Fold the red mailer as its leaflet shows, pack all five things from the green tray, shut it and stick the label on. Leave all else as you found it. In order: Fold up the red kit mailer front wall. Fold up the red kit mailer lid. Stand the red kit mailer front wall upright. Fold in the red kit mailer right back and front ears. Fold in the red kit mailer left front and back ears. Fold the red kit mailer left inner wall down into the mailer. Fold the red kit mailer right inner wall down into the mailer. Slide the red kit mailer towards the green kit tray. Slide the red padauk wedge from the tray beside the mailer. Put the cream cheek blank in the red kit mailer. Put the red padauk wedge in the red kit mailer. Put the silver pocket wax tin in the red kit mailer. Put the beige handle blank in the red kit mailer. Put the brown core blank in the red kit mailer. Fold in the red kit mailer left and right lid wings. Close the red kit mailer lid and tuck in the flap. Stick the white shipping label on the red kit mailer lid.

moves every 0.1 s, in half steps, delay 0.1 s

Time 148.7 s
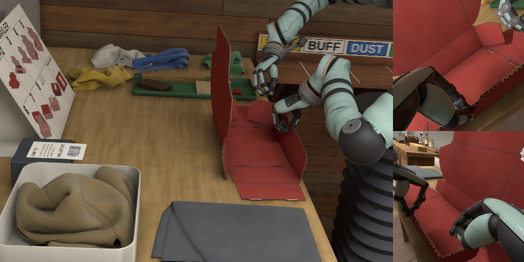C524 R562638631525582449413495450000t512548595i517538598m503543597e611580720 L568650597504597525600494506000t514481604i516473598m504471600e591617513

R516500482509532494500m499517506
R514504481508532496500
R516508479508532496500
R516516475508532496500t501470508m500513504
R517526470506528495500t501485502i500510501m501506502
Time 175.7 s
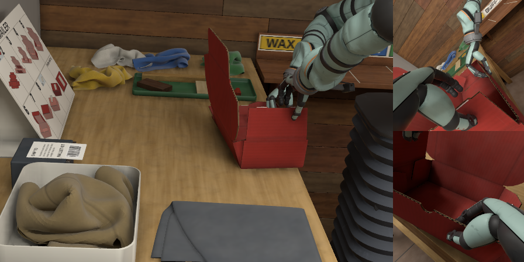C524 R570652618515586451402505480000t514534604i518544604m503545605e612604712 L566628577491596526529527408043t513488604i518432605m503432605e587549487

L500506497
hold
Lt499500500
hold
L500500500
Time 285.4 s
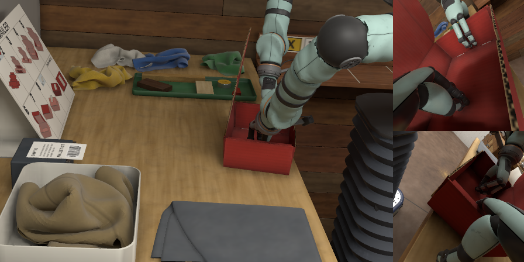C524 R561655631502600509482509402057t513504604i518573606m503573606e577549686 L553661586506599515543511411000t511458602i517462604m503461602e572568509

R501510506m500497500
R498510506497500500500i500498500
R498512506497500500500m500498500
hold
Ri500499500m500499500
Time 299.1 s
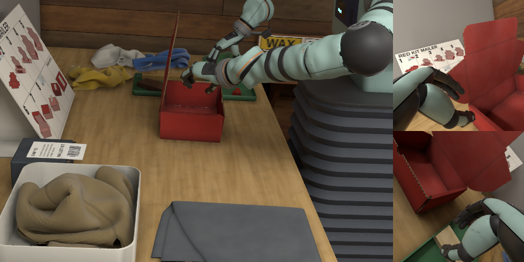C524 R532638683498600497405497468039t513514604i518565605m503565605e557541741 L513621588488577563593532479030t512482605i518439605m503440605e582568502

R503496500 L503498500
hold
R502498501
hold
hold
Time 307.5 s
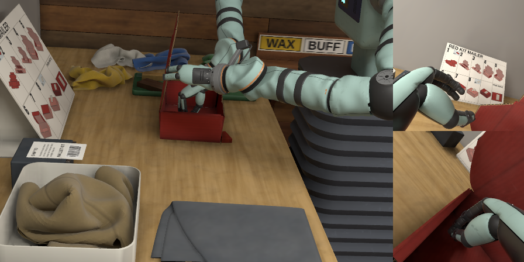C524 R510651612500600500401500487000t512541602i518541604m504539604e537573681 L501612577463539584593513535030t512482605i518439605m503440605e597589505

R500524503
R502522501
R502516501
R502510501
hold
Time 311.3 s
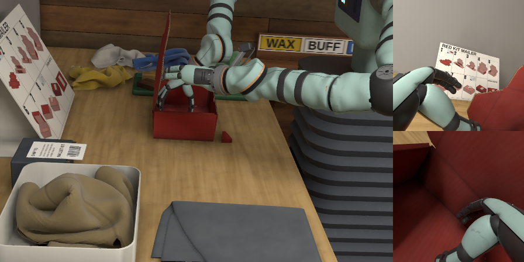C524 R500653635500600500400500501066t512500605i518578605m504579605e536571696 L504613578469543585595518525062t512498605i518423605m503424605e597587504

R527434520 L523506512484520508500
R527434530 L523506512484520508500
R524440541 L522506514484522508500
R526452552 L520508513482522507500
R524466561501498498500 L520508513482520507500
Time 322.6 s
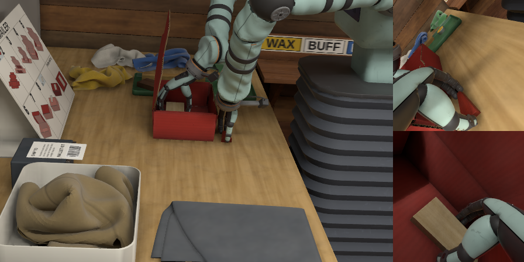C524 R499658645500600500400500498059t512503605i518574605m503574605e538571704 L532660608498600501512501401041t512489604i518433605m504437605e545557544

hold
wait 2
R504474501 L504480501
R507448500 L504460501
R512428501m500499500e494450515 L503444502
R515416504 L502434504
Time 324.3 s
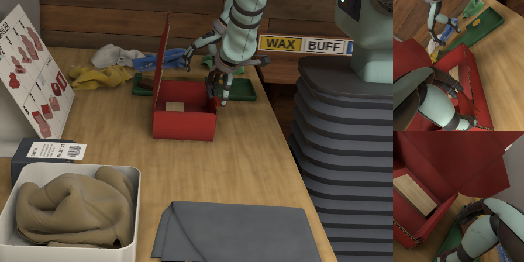C524 R516635672500600499400500497062t512502604i518576605m503577605e551551736 L526636609499600501542501409041t512489604i518433605m504437605e545532548

R544500575 L476498502499466502500
R544502575 L476496502500468500500
R542500577 L477496500500468500500
R541500576 L477496500499468502500
R539506574 L476496502500468503500
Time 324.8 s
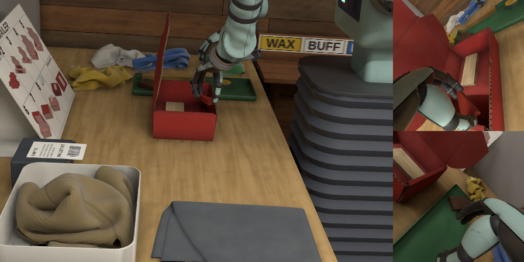C524 R528636695500600499400499496062t512502604i518576605m503577605e569547751 L518636610499600500571501429041t512489604i518433605m504437605e544529556

R536520569 L476496502502468501500
R524546545 L479496502500468500500e495508516
R513566520 L476496502500468500500
R505558506 L474498501500468500500t502491499e496512509
R502540501e479528492 L474498501500468500500e496518505
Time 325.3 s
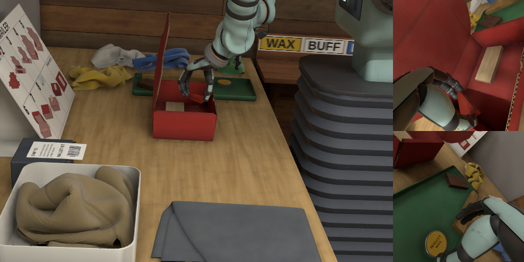C524 R536646710500600499400500496062t512502604i517576605m503577605e579548757 L511636611499600500589501454041t512489604i518433605m504437605e543530561

R501526498502498501500 L477498500500468500500
R501516498 L479502502500468503500e494524508
R506516499500500500500 L479518504500472503500e492544501
R504518498 L479532502500476500500e490556503
R502516497 L484548501500486500500
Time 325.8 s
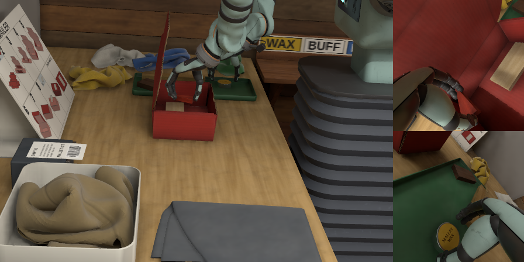C524 R536655711500600499400500496062t512502604i518576605m503577605e576554755 L504638612499600500598501482041t513488604i519433605m504437605e541536563

R503516500 L493564500
R500506500 L494564501
L498560499
R504500498 L501540498
L501520498e501520508
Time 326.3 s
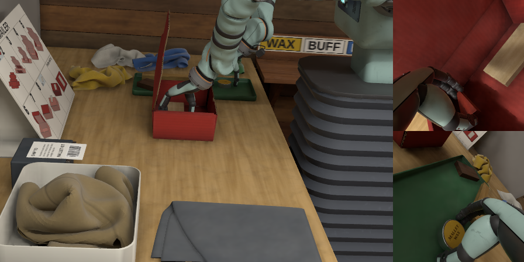C524 R536658711499600499400499496062t512502604i518576605m503576605e575557754 L501654613499600499599501489041t513488604i519433605m504437605e540553564

L501512498t500493499i499508499
L501510498t500494499i499507499m500500501
L502506497
L501500498t500493500
Lt500494500
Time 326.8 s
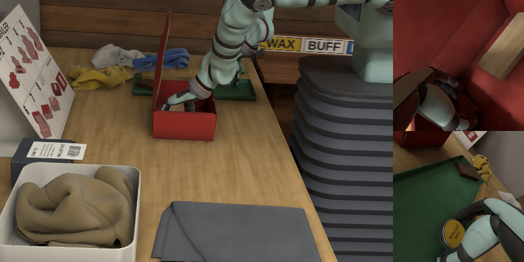C524 R536658711499600499400499496062t512502604i517576605m503577605e575557754 L501659613499600500599501488041t513489604i519434605m503437605e540557565

hold
Rt500503500i500496500m500497501
Rt500505500i500494500m500495500 L501500496
Ri500494500 L502502494
Rt500505500i500494500m500495500
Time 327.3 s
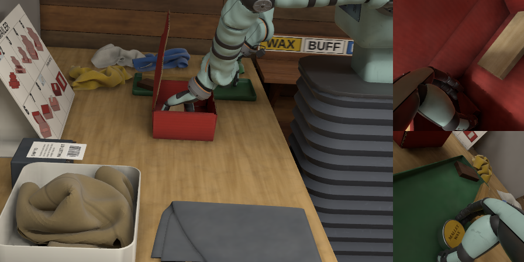C524 R536658711499600499400499496056t512505604i517572605m503575605e575557754 L501659612499600500599501488041t513489604i519434605m503437606e540558565

Rt500505500i500495500m500495500 L502498497
Ri500495500m500495500
Rt500505500i500495500m500495500
Ri500495500m500495500
Rt501505500i500495500m500495500
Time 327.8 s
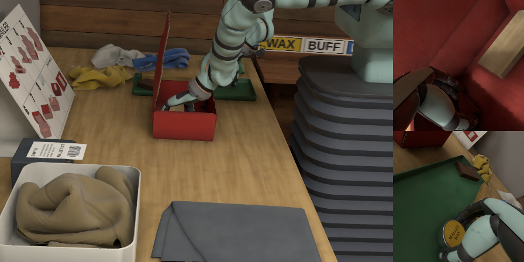C524 R536658711499600499400499496047t512508604i517566605m503569605e575557754 L501659612499600500599501488041t513489604i519434605m503437606e540558565

Rt501500500i501500500m500495500 Lt500497500i499503500
Rm500496500 Lt500499500i500500501
Rt500501500m500501500 Lt500501500i500499500m500499500
Rt500506500i500497500m501500500 Lt500502500i500499500m500498500
Rt500510500i499494500m500499500 Lt500502500i500498499m500497500
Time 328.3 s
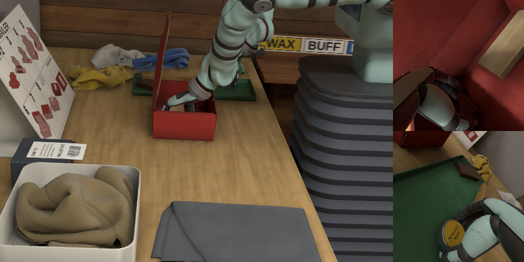C524 R536658711499600499400499496043t513509604i518566605m503564605e575557754 L501659612499600500599501488043t513490604i519432606m503437606e540558565

Rt500511499i499493499m500497499 Lt500503500i500497500m500496500
Ri500492499m500496499 Lt500507500i500493500m500489500
Rt501510499 Lt500505500i499495500
Lm500494499
hold
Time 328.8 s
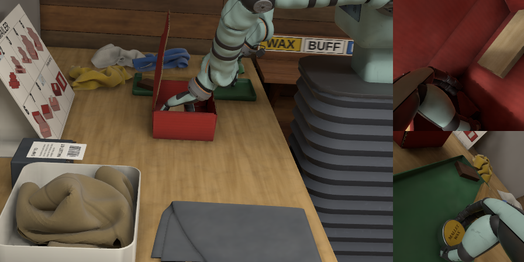C524 R536658711500600499400500496041t513511605i518565605m504564605e575557754 L501660612499600500599501488058t513496605i518426605m503426606e540558565

hold
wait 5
R501478498 L502476497
R501454498 L504450495
R501430498 L510430497e499438494
R501418496 L517418498
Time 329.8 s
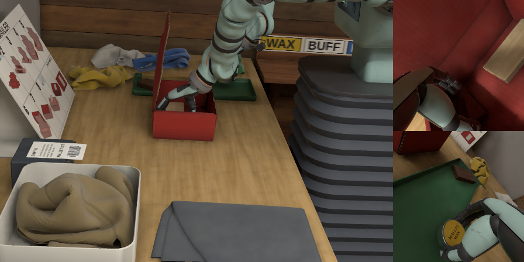C524 R536654711500600499400500496041t513511605i518564605m504564605e576554755 L501655612499600500599501488059t513497605i518426605m503425605e540554563

R498418489 L522414494502498501500
R495428476 L522418487507496500500
R485454454 L516430472516494502500e516450445
R475480434 L508446459524492505500
R470492423e425518464 L506460452528490506500
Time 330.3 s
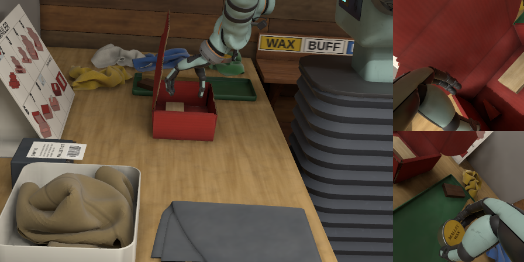C524 R533635704500600499400500496040t513511605i518564605m504564605e580543756 L506632608496600508600505492059t513497605i518426605m503425605e543536555

R470494420 L506470452531490506500
R473496420 L506472452531490506500
R474496421 L506472452530490507500e548532406
R475496424500502500500 L505474454530490507500
R475494424 L505474454530490507500
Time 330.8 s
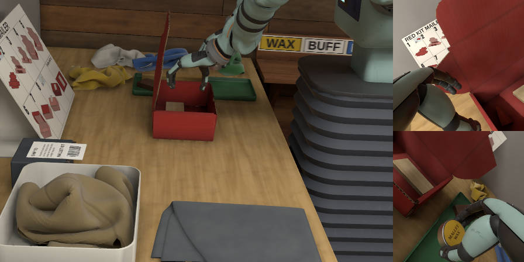C524 R525635682500600500400500496040t513511605i518564605m504564605e560548744 L506624597488593534599511504059t513497605i518426605m503425605e552539529

R475496424 L501478458530490507500e554540431
R473494422e446514435 L493478462531490508500
R473494422 L490480467531490508500e551548448
R475492424 L488478469530488507500e551548456
R475494426 L489478472530488507500
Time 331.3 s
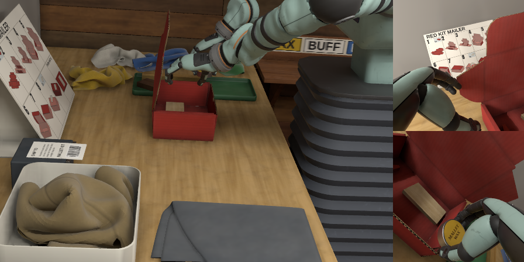C524 R517634661500600500400500497040t513511605i518564605m504564605e545553727 L504618587478579557597515517059t513497605i518426605m503425605e567549511

R476496429 L486480475531490508500e544552471
R474496428499502502500 L485482476531490508500e542560477
R472496424 L484482478530490507500e540560483
R470496423 L482482477530490507500
R471498426 L484482478530490507500e536560492
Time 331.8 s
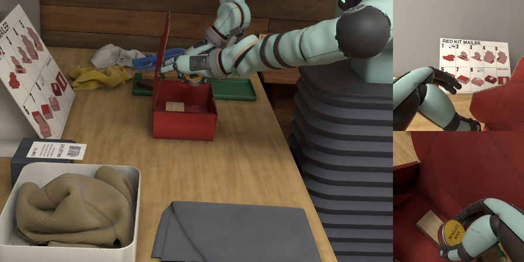C524 R509634640500600500400500498040t513511605i518564605m504564605e536555708 L499612581468560574594514530059t513497605i518426605m503425605e579562504

R471506428 L489488484522492507500
R474518435 L494492491515494506500
R480542460 L497494498508496503500
R484564485e507548468
R487576500
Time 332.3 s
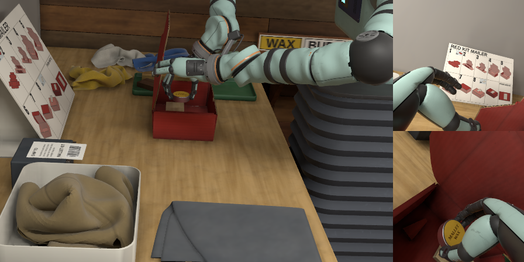C524 R502641624501600500400501498040t513511605i518564605m504564605e534562691 L497610577461547580592512538059t513497605i518426605m503425605e585572502

R491576506 L502496504
R496552505
R499524504
R502512504
R502510504
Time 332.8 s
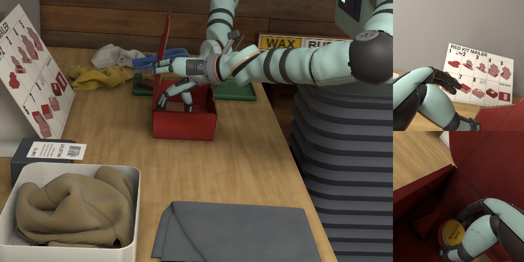C524 R499655624500600500400500498040t513511605i518564605m504564605e537573686 L496610578461547579592513538059t513497605i518426605m503425605e585572502

R500508503
R500506503
R502504504
R503500502
hold
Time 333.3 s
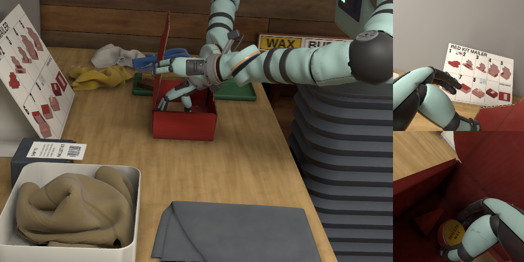C524 R499658624500600500400500498040t513511605i518564605m504564605e537575686 L496610578461547579592513538059t513497605i518426605m503425605e585572502

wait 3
L504496505
hold
L502496504
hold
hold
Rt501508499i499495499m500498500
Rt500503500i500498500m500499500
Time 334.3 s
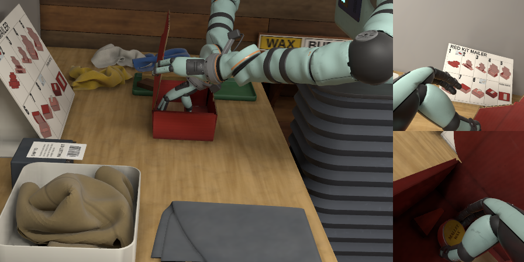C524 R499658624500600500400500498040t513511605i518564605m504564605e537575686 L497610578461547579592513538059t513497605i518426605m503425605e585572503

Rt500499500i500501500m500501500
Rt500499500i500501500m500501500
Rt500498500i500502500m500502500
Rt500498500i500502500m500503500
Rt500495500i500507500m500507500
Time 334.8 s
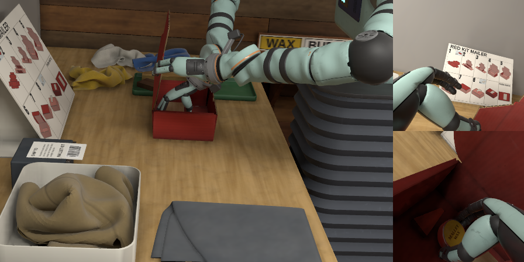C524 R499658624500600500400500498044t513509605i518566605m504565605e537575686 L497610578461547580592513538059t513497605i518426605m503425605e585572503

Rm500507500
Rt500498500
hold
hold
hold
R506472502e493478500
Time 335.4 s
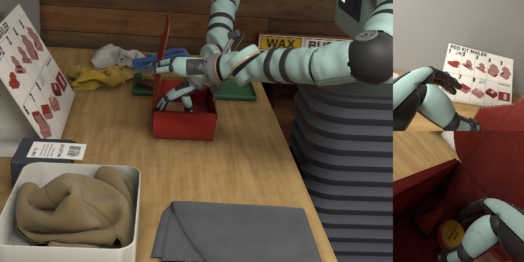C524 R499658624500600500400500498055t513505605i518573605m504573605e537575686 L497610578461547580592513538059t513497605i518426605m503425605e585572503

R509446502
R513426502
R519416504
R520420523500492500500
R518432539501484498500e495444554
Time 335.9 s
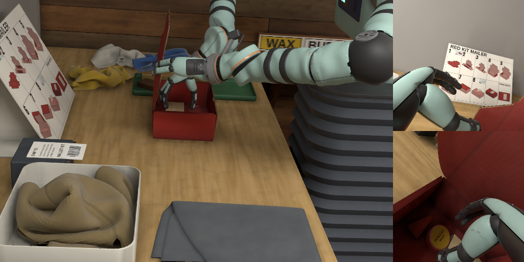C524 R502646624500600499400500498055t513505605i518573605m504573605e535565690 L497610578461546580592513538059t513497605i518426605m503425605e585572503

R512458531501488498500
hold
R500496503
hold
hold
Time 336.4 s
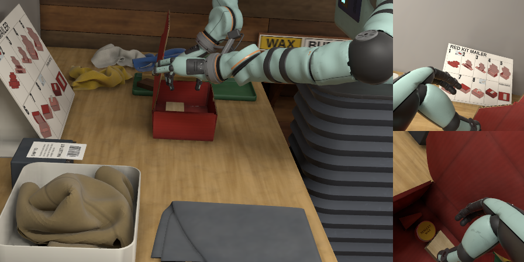C524 R504635629500600499401500490055t513505605i518573605m504573605e534558698 L497609578461547579592513538059t513497605i518426605m503425605e585572502

hold
R501494538500484500500t500505500i500495500m500495500
R502494574500468500500
R504494588499464502500t500505500i500495500m500495500e525478594 L502496504500500500500
R502496587500464500500t500504500i500495500m500495500
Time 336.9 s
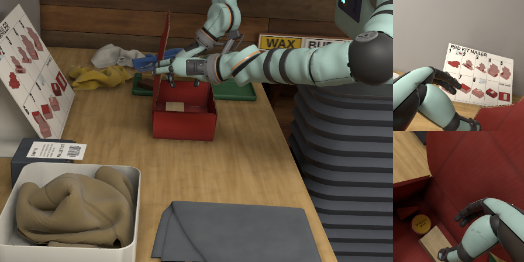C524 R504634637500600500402500478048t513508605i518569605m504569605e536556707 L497610578461546580592512538059t513497605i518426605m503425605e585572502

R504496585500464500500t500504500
R504496585498464499500t500500499i500499500m500500501
R502496584498464499500t500504500i500497500m500499500
R501498586501464498500t500501500i500499500e534458548
R499498584501464498500t500503500i500498500
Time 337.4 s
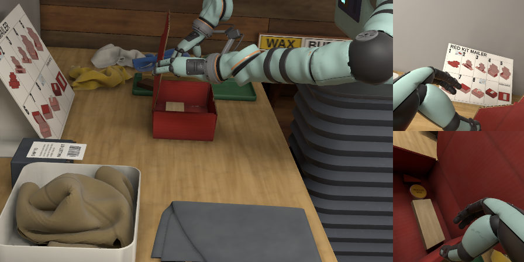C524 R504634660500600499416499446040t513513604i518565605m504566606e546549729 L497609578461546580592512538059t513497605i518426605m503425605e585572502

R496498582500464497500t500501500i500501500
R492500577498464499500
R488502573500464500500i500501500
R486502569502464501500e476458449
R484502565502464501500e483488470
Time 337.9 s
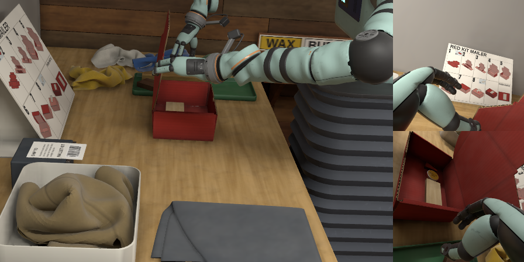C524 R502635682500600499439499421037t513515604i518564605m504565605e548534729 L497609578461546580592512538059t513497605i518426605m503425605e585572503

R488508563501464498500e488514489
R489510562501464498500e493528502
R490512563501464498500e497538508 Le499504502
R489508562501464498500e498542509
R487506560500464500500e498548509
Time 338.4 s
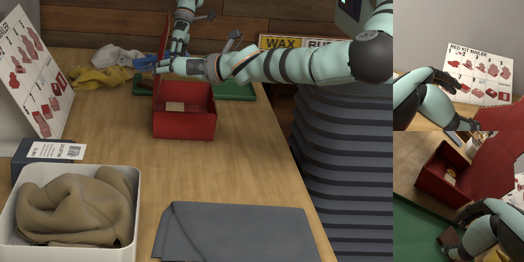C524 R498637699500600499470499405037t513515604i518564605m504565605e547537728 L497609578461546580592512538059t513497605i518426605m503425605e585572503

R487510560502464501500e497558508
R487526558502466501500e494576501
R489540552500472500500e494590491 L502496501
R496542532500484500500
R502534511e502552494
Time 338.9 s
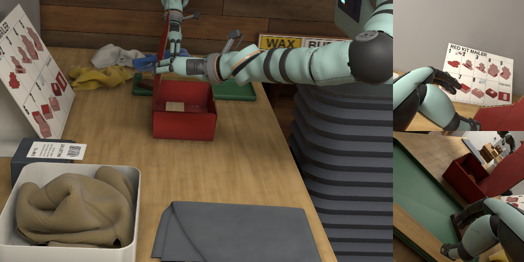C524 R494644715501600499502499400037t513515604i518564605m504565605e546555729 L497610578461547579592512538059t513497605i518426605m503425605e585572502

R504518501
hold
hold
hold
hold
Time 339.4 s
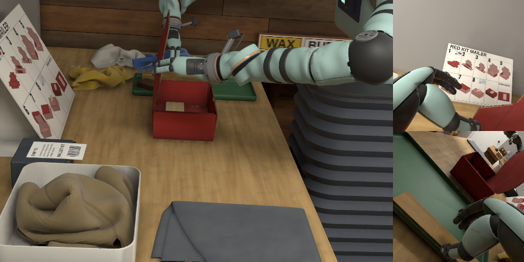C524 R494649717501600500504500400037t513515604i518564605m504565605e546561728 L497609579461546580592512538059t513497605i518426605m503425605e585572502

hold
R501496498
R502496497
hold
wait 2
R501508498
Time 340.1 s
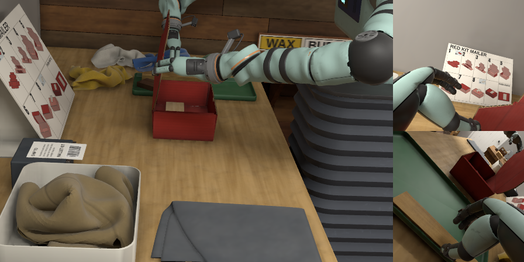C524 R494649716501600500504500400037t513515604i518564605m504565605e546561728 L497609579461546580592512538059t513497605i518426605m503425605e585572503

R501520498
R503524500
R501522498
R503512492
R504500488
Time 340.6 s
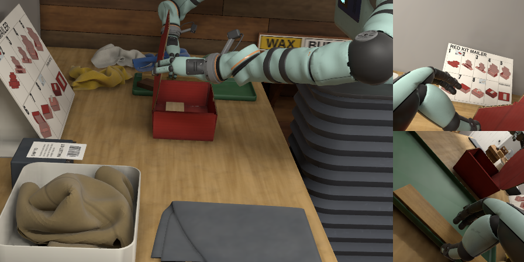C524 R493655716501600499504499400037t513515604i518564605m504565605e546567726 L496610579461547580592512538059t513497605i518426605m503425605e585572503

R505496486
R504496485
R505496484
R504496485
R504496485
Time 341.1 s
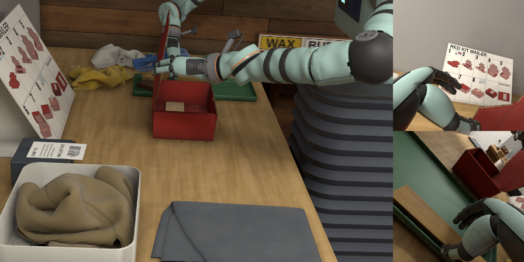C524 R494655712501600500504500400038t513514604i518564605m504565605e546566726 L497609579461546580592512538059t513497605i518426605m503425605e585572503

R504498485
hold
hold
hold
R506498502500492500500
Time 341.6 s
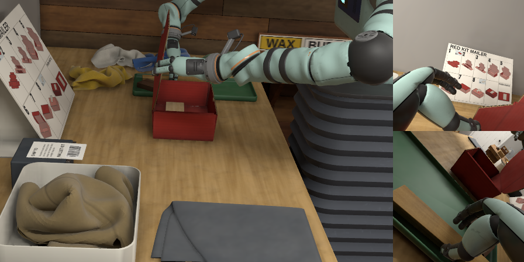C524 R494655710501600500504500400038t513514604i518564605m504565605e545565726 L496610579461546580592512538059t513497605i518426605m503425605e585572503

R510500503500488500500
R509502502500492500500
R504506501
R502506501
R501504498
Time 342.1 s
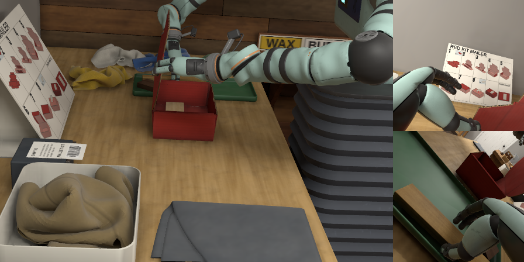C524 R495656710501600500510500400037t513515604i518564605m504565605e545567725 L497610579461546580592512538059t513497605i518426605m503425605e585572503

hold
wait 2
Rt500505500i500495500m500495500
hold
Rt500505500i500495500m500495500
Rt500504500i500495500m500495500
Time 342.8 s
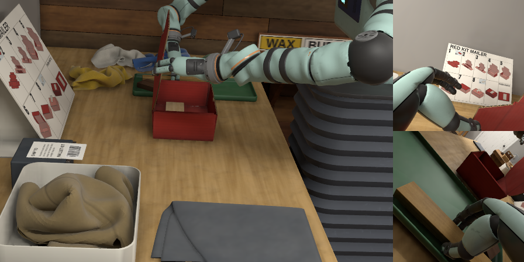C524 R495657710501600500510500400033t513517604i518562605m504562605e545568724 L497609579461546580592512538059t513497605i518426605m503425605e585572503

Rt500499500i500495500m500495500
Rt500503499i500497499m500499499
R502498501t501512497i499494498m500499499
Rt501520494i499491497m500497498
Rt501520495i499489497m500495499
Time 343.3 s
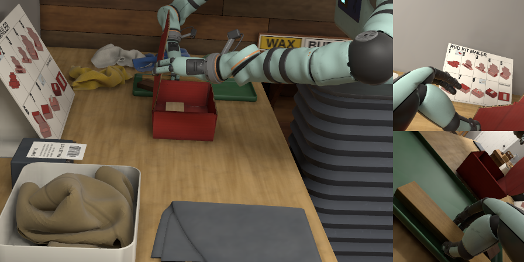C524 R495657710501600500510500400027t513519604i518558605m504558605e545568724 L497610579461546580592512538059t513497605i518426605m503425605e585572503

Ri500488497m500494498
Rt502518495
hold
hold
R504476501
R504452501
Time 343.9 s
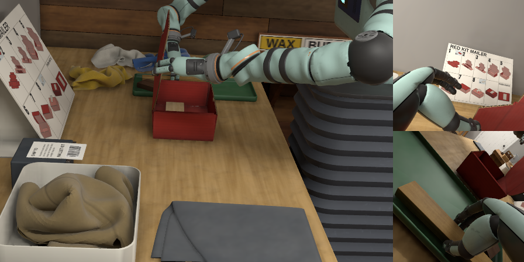C524 R495657710501600500510500400025t513521604i518558605m503558605e545568724 L496610579461546580592512538059t513497605i518426605m503425605e585572503

R503432500
R504422498e511442526
R507424490500508500500
R508434483500516500500
R511456476498522499500
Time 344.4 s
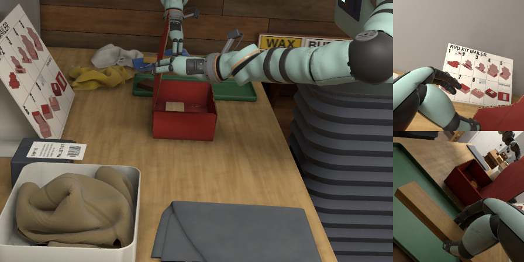C524 R496639709500600500506500400025t513521604i518558605m503558605e548552732 L497609579461546580592512538059t513497605i518426605m503425605e585572503

R513476470498528499500
R512490467498530499500
R512494467500530500500
R514494468500530500500 L503496500
R515496466500528500500
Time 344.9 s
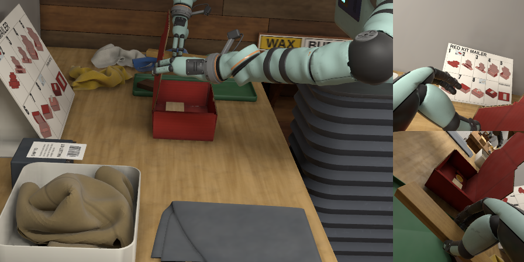C524 R498635701501600500479500402025t513521604i518558605m503558605e552542736 L496610579461546580592512538059t513497605i518426605m503425605e585572503

R514496468500528500500
R514494468499530502500
R514494465499530502500
R514494465500528500500
R514494465500528500500
